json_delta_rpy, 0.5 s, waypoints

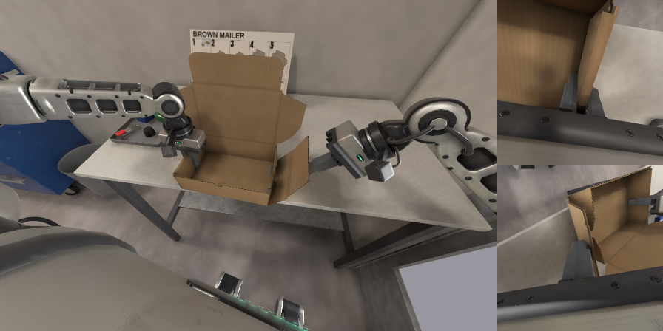R 394 -25 970, -6 65 -76, -7 76 65, 0. L 377 309 878, 0 -1 -100, -11 99 -1, 9. Base. Head 20 50. Camera 113 26 1274, 61 22 -77, 34 -94 0

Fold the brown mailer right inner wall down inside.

{"right": {"position": {"x": 1.0, "y": 6.7, "z": 3.3}, "rotation": {"roll": -1.1, "pitch": -0.2, "yaw": 0.2}}, "left": {"position": {"x": 0.1, "y": -0.4, "z": 0.2}, "rotation": {"roll": 0.3, "pitch": -0.2, "yaw": -0.1}, "grip": 0.04}}
